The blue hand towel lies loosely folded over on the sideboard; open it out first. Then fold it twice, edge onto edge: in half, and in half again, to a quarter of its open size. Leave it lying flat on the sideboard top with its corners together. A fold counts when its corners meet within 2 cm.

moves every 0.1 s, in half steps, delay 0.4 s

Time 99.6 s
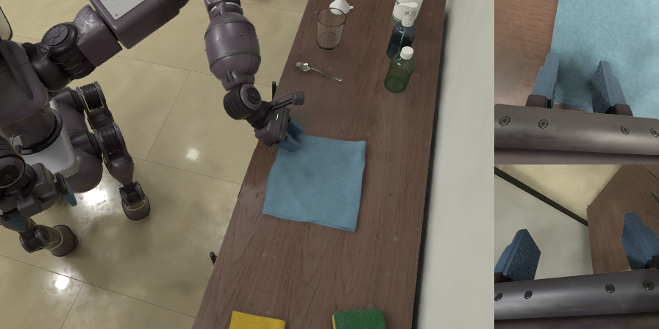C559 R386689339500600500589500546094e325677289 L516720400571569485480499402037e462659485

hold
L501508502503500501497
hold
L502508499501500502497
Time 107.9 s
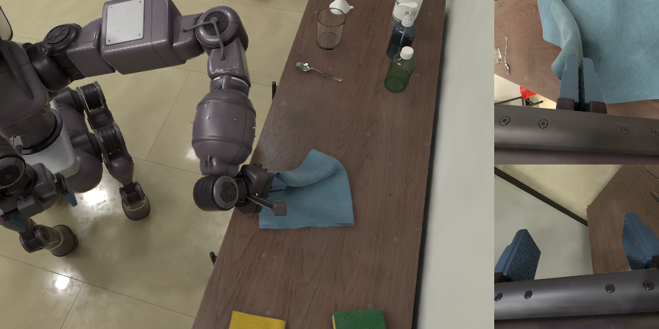C559 R387689339500600500589500546094e326677289 L503709365568563537465573441003e475659431

L495470512482494503500
L497480505490496501500
L501492502
hold
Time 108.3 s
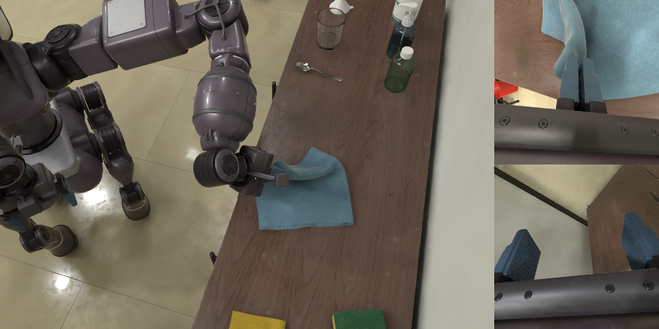C559 R387689339500600500589500546094e326677289 L503705370565570529466560428003e475659442

hold
hold
L496502489502494499500
L494506479505490496500
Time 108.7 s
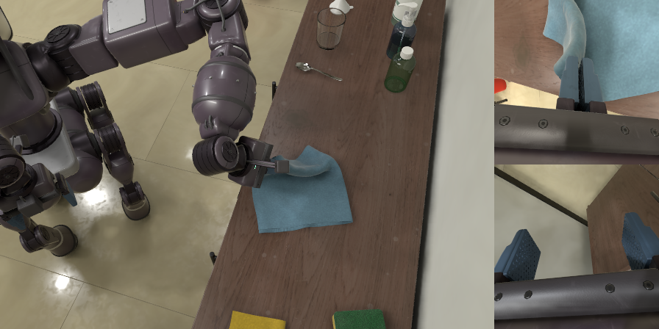C559 R387689339500600500589500546094e326677289 L502702371564572527468557424003e475658444

L492508473509488495500
L492510475511488496500
L495510476511488501500
L495514476511490503500
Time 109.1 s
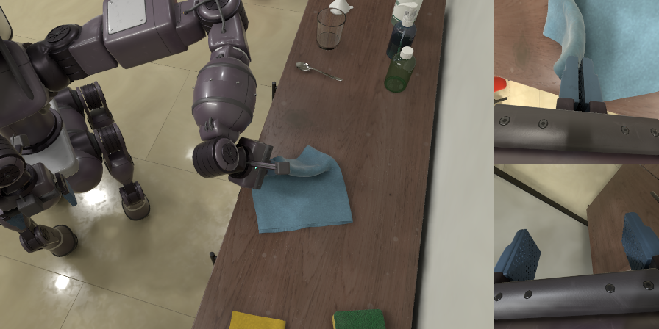C559 R387689339500600500589500546094e326677289 L502702368564571530471558424003e475658440

L497514476510492505500
L497514478510492505500
L498508486
L498504494503498501500
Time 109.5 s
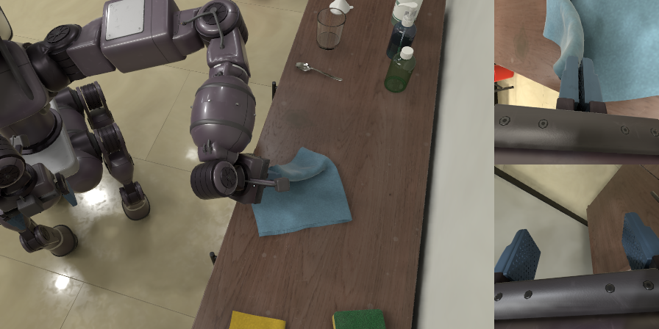C559 R387689339500600500589500546094e326677289 L501704364561568539476563426003e475658432

hold
hold
hold
hold
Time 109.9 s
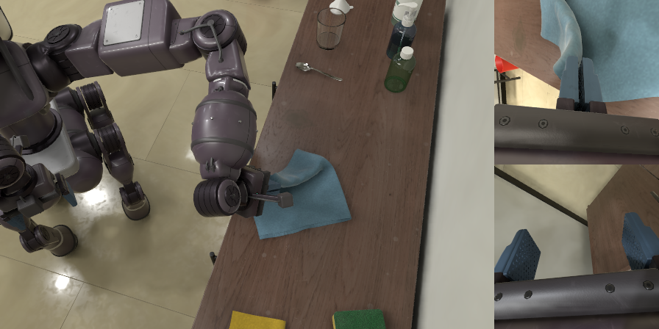C559 R387689339500600500589500546094e326677289 L500707360558568546478567429003e474658424

L500508492504498499500
L497516484508496498500
L497522478510494499500
L497520478508496500500
L498520480506496500500e490496461
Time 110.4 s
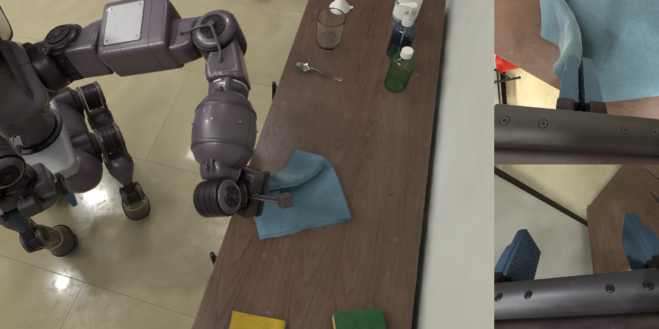C559 R387689339500600500589500546094e326677289 L500707360557568546478567429003e474658424

L498520480506496500500e489496457
L498522480509496501500e487496458
L499526482509496501500e490508459
L499524484507496502500
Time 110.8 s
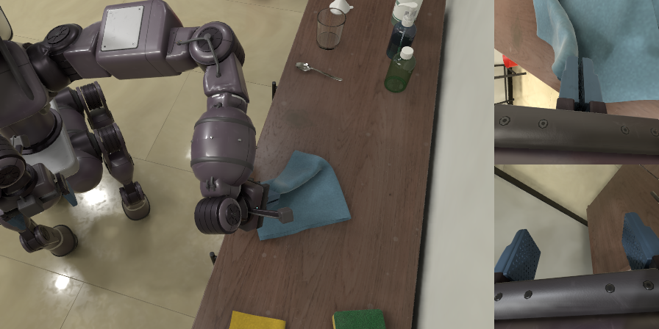C559 R387689339500600500589500546094e326677289 L499712356556564553481572433003e472659414

L499524484507496502500
L498514488505498503500
L499506496
hold
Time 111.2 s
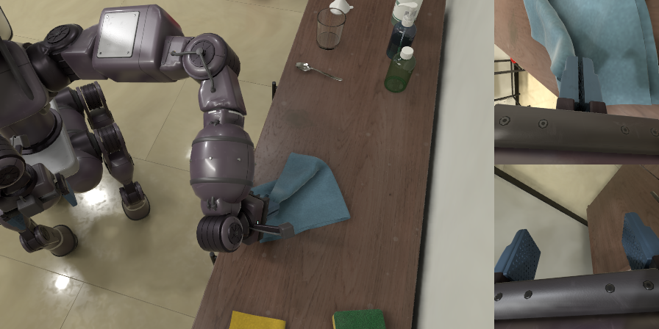C559 R387689339500600500589500546094e326677289 L499716352554561558482575437003e470659408

hold
L500500500500500500531
hold
hold
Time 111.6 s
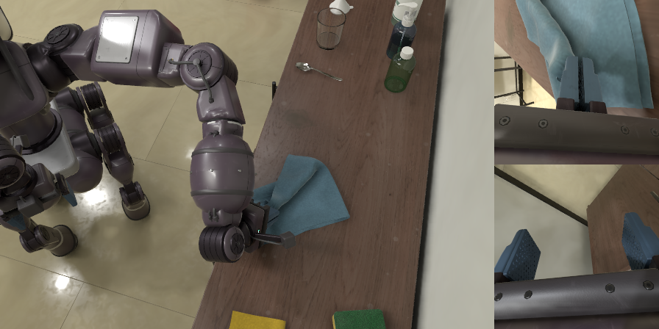C559 R387689339500600500589500546094e326677289 L499719350552561560482577438003e469661403

hold
hold
hold
hold
hold
